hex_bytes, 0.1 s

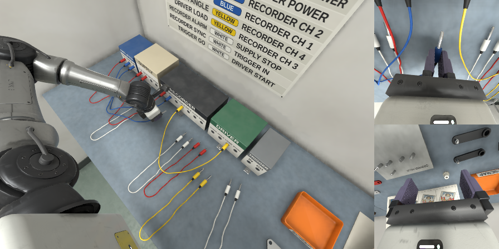R 437 554 -280, 0 100 0, -64 0 76, 94. L -137 626 379, 17 98 12, 59 0 -81, 12. Base. Head 50 62. Camera 1511, 0 88 47, 100 0 0

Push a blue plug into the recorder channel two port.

80080080080080080000082780381382480877FFFF800800800800800
